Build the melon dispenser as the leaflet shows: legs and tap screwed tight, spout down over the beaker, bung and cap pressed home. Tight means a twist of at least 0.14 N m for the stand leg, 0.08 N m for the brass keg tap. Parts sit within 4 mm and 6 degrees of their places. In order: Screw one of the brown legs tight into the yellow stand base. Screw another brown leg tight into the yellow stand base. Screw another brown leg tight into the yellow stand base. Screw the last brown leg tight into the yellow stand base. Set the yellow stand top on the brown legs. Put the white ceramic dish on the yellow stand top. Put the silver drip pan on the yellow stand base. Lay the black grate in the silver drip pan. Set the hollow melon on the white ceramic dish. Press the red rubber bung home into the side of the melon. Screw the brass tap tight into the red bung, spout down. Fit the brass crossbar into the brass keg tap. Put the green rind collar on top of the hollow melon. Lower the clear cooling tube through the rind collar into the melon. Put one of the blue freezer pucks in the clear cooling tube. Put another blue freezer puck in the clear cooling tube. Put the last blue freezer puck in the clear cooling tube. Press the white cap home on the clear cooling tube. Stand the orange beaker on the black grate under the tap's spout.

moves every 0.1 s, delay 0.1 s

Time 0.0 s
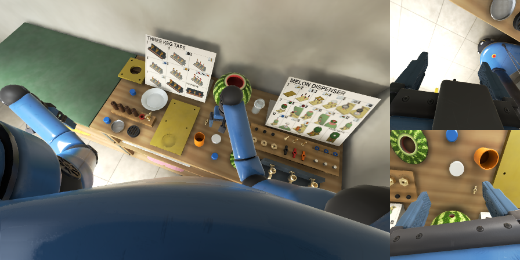C566 R534686338500600500400500509094e552648263 L352682335500600500600500491094e412636284

hold
B500502499
B501507498
B503513496
B505520494
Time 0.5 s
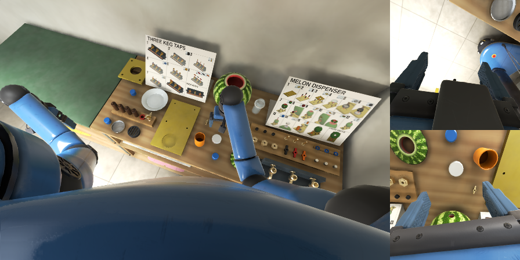C566 R533686338500600500400500509094e552648263 L351682336500600500600500490094e412636284

B506527491
B507533489
B509538488
B510543487
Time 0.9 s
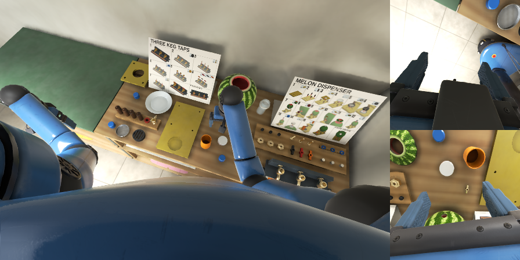C566 R534686338500600500400500509094e554648262 L352682335500600500600500490094e414636283

B511547485
B512552483
B513555482
B513557482
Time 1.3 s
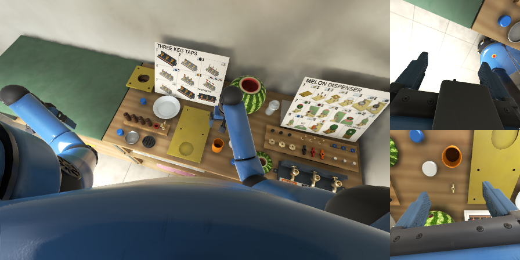C566 R533686338500600500400500509094e552648263 L352682336500600500600500490094e412636284

B513559481
B514561481
B515561480
B514560480
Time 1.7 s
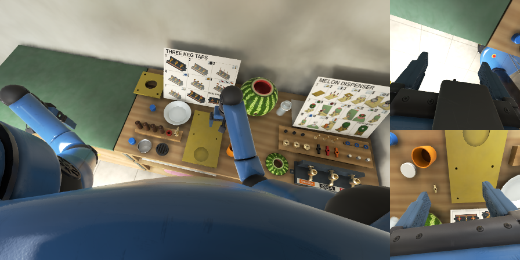C566 R534686338500600500400500509094e552648263 L352682336500600500600500490094e412636285

B513559481
B513558482
B513556482
B512552483
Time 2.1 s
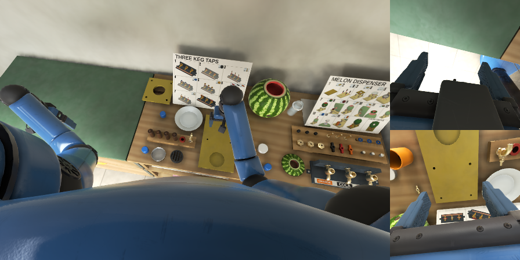C566 R534686338500600500400500509094e553648263 L352683335500600500600500490094e413636284

B511548485
B510544486
B509539487
B507533489
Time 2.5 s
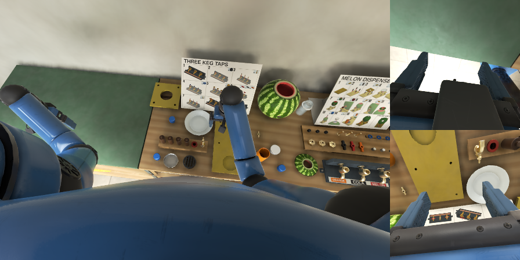C566 R534686337500600500400500509094e553648262 L352683335500600500600500490094e413636284

B506527492
L502498499 B505521494
B503514495
B501508497
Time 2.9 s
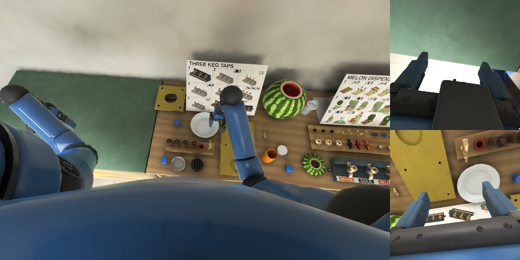C566 R534686337500600500400500509094e553648262 L352683335500600500600500490094e413636284

hold
hold
hold
hold
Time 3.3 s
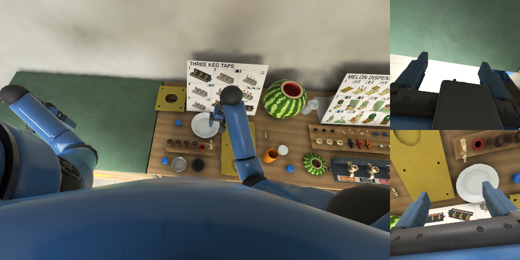C566 R534686338500600500400500509094e552648263 L352682336500600500600500490094e412636284

hold
hold
R489501500500495500500
R478503499501490500462
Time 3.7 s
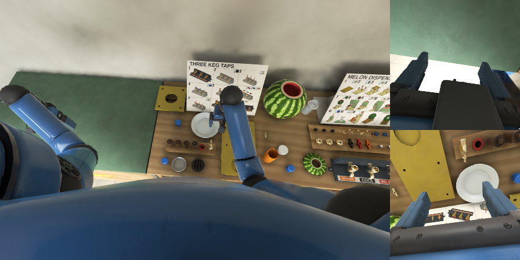C566 R533686338500600500400500508094e552648263 L352682335500600500600500490094e412636284

R465506497502484501500
R453508495502479501500
R446509493501474501500
R443509492500470501500
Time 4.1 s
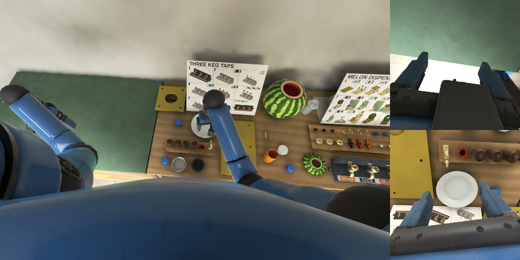C566 R512690336499600502403500475069e546648264 L352682336500600500600500490094e412636284

R442511491499465501500
R442513492498462501500
R444515492498462500500
R446517492498463499500
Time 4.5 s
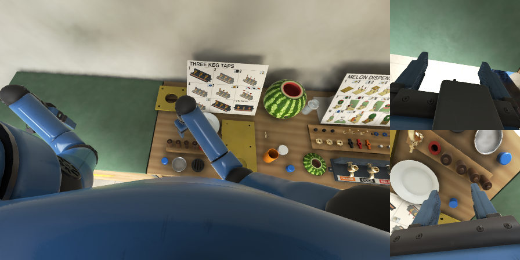C566 R487696332499600499431498428056e536644269 L352682335500600500600500490094e412636284

R454519492500469500500
R464519494502477500500
R477518496502484500500
R488515498501491501500
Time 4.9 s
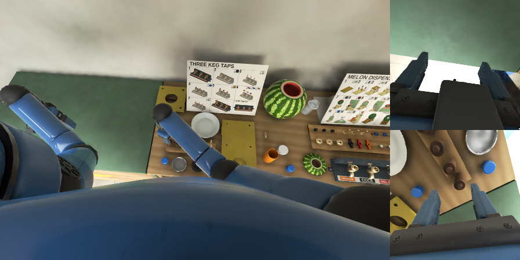C566 R471705329501600500463500407056e527640273 L352682335500600500600500490094e412636284

R496508499500496501500
hold
hold
hold
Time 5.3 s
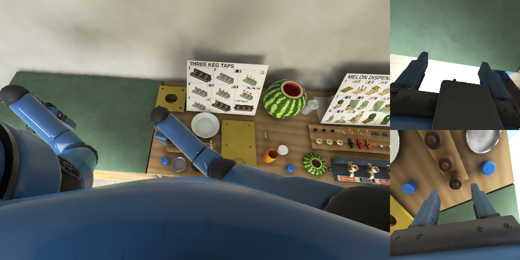C566 R469707329500600500466500406056e525639273 L352682335500600500600500490094e412636284

R500510500
R500520499501500500500
R500526499
R500529500
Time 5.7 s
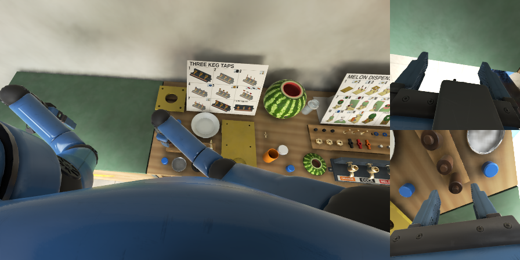C566 R469713329500600500466500406056e525639274 L352682335500600500600500490094e412636284

R501527500
R501523500
R500518500
R500512500
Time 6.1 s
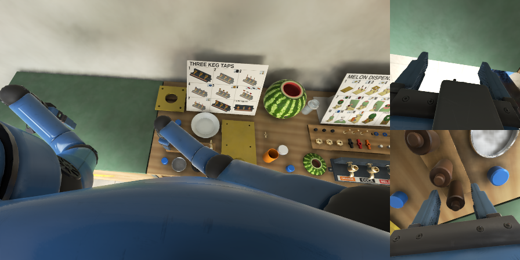C566 R469724329500600500466500406056e523637276 L352682335500600500600500490094e412636284

R500506499
hold
R500499500
R501500500500500500467
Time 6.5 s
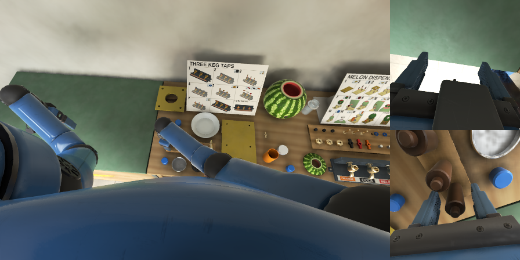C566 R469727329500600500466500406056e521636277 L352682335500600500600500490094e412636284

hold
hold
hold
hold
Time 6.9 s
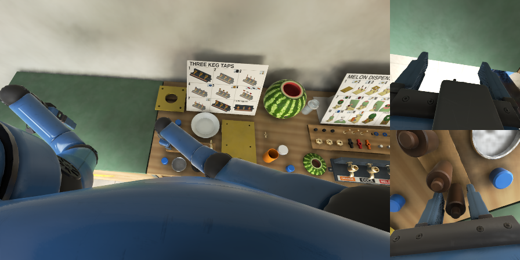C566 R469727329500600500466500406035e521636277 L352682335500600500600500490094e412636284

hold
hold
R500499500500500500495
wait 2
R500493500
R499485500
